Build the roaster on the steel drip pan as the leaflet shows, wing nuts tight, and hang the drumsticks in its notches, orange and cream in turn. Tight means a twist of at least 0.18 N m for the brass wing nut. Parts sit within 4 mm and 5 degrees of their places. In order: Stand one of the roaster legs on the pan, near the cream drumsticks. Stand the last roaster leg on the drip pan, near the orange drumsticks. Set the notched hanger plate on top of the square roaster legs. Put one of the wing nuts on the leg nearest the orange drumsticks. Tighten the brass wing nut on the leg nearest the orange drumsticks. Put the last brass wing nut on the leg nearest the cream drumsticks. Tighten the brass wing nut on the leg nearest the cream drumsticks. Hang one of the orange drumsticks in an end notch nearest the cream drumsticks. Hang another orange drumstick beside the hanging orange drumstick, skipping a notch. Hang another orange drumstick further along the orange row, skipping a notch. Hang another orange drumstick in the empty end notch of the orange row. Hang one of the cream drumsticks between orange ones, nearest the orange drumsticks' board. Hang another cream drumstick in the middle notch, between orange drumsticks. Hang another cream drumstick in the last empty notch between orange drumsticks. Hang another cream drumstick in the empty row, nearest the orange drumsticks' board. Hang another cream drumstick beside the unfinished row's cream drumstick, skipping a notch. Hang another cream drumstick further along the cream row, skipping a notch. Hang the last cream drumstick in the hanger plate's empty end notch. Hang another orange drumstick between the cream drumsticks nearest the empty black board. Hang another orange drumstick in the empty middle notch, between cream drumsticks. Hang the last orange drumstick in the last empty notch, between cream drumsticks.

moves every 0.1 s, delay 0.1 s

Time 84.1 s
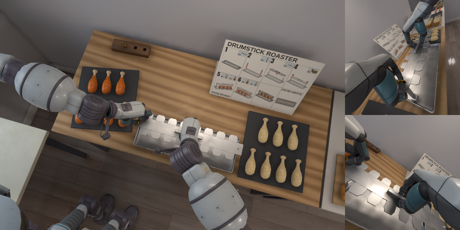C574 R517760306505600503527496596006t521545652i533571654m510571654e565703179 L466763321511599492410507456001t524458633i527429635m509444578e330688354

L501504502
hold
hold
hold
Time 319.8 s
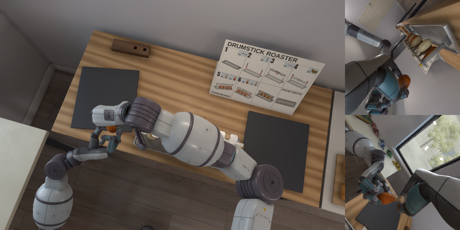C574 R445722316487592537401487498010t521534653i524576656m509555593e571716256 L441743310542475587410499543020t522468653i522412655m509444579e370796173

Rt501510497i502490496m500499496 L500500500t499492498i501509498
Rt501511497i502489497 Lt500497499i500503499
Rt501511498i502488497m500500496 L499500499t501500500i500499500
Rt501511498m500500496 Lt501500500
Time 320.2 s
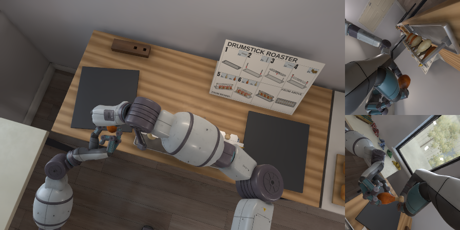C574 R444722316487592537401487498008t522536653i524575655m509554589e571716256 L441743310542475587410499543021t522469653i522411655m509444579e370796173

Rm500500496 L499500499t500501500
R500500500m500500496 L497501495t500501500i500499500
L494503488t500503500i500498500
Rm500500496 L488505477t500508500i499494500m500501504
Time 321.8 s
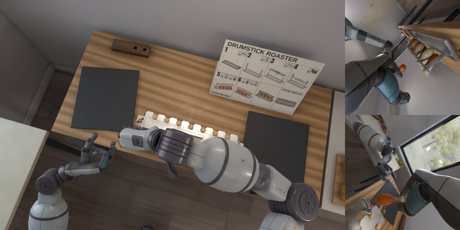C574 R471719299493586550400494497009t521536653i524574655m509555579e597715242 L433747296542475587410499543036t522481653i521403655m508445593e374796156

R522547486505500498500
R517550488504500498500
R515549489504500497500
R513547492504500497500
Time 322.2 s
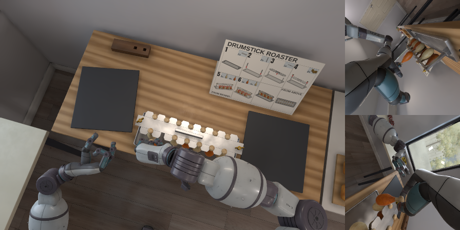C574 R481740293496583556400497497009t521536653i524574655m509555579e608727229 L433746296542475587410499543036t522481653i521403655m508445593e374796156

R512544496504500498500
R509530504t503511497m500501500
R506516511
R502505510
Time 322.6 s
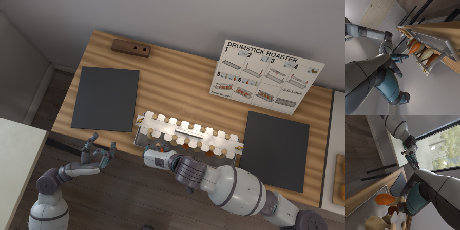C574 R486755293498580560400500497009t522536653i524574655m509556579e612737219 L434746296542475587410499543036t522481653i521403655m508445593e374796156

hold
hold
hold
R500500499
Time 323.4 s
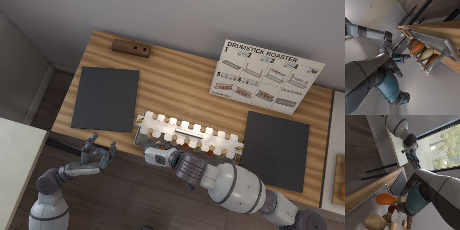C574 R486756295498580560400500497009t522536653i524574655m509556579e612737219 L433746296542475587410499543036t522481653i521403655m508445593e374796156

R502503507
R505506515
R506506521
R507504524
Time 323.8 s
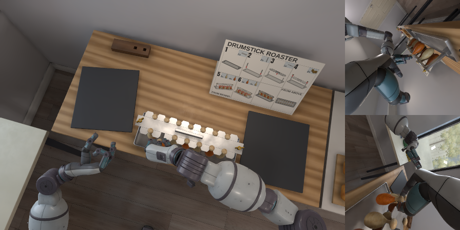C574 R487758299498580560400500497009t522536653i524574655m509556579e612737219 L433746296542475587410499543036t522481653i521403655m508445593e374796156

R506504521
R505504515t501508498i501492497
R503502507t500503499i500497499
R501502503t500499500i500501500
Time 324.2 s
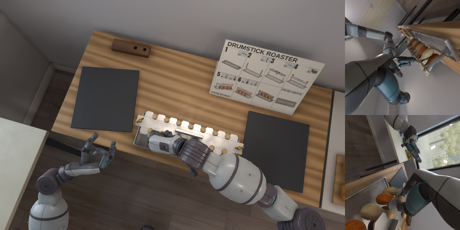C574 R489759307497580559400499496010t522535653i524575655m509556579e611736221 L433746296542475587410499543036t522481653i521403655m508445593e374796156

R500502501
Ri500501500e502497500
Rt500499500i500502500
R501501501t500497500i500504500
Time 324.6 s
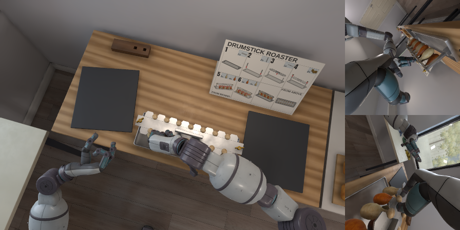C574 R489759307497580560400499497011t522534653i524575655m509556579e611736221 L434746296542475587410499543036t522481653i521403655m508445593e374796156

R501494500t500495500i499509500m500498503
R501485500i499512500m500499504
R499476498t500499500i499507500m500498509
R499472493t499501500i499501500m500499509
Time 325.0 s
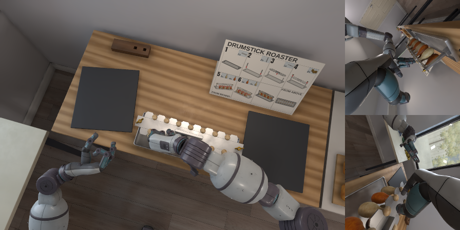C574 R490755307498580560400500497020t522530653i523585655m509555582e611734222 L434746296542475587410499543036t522481653i521403655m508445593e374796156

R504471481t499502500m500500508
R510472469m500500503
R514474460m500501503
R515476458
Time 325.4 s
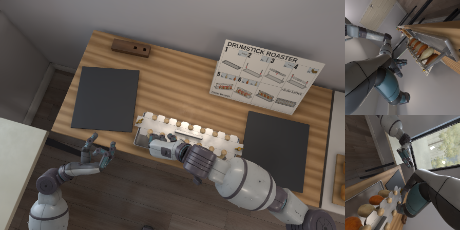C574 R492743297498580560400500497018t521531653i523585655m509554591e615728221 L433746296542475587410499543036t522481653i521403655m508445593e374796156

R511482468
R506489480
R502496491
hold
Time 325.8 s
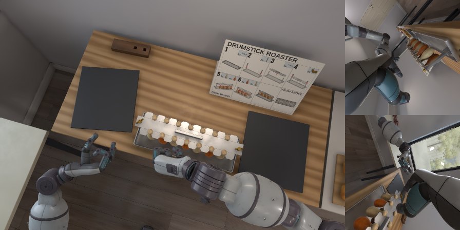C574 R496736285498580560400500497018t521531653i523585655m509554593e622724214 L434746295542475587410499543036t522481653i521403655m508445593e374796156

hold
hold
hold
hold
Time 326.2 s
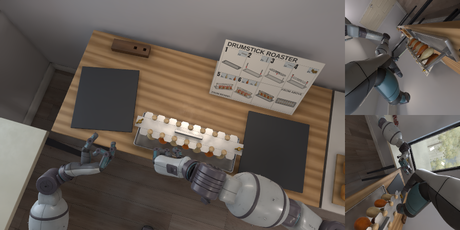C574 R496736285498580560400500497018t521531653i523585655m509555593e622724214 L434746296542475587410499543036t522481653i521403655m508445593e374796156

hold
hold
hold
hold
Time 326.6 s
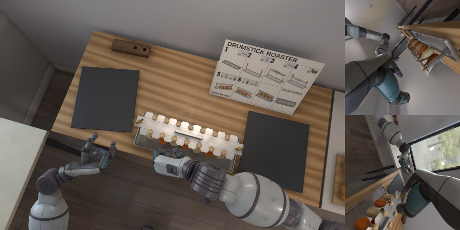C574 R496736285498580560400500497018t521531653i523585655m509555593e622724214 L433746296542475587410499543036t522481653i521403655m508445593e374796156

hold
hold
hold
hold
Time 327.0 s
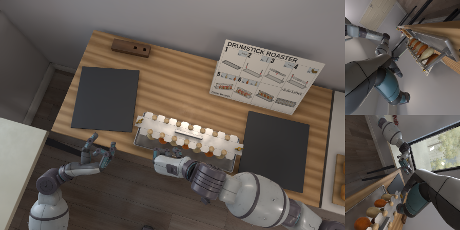C574 R496736285498580560400500497018t521531653i523585655m509555593e622724214 L434746296542475587410499543036t522481653i521403655m508445593e374796156

done
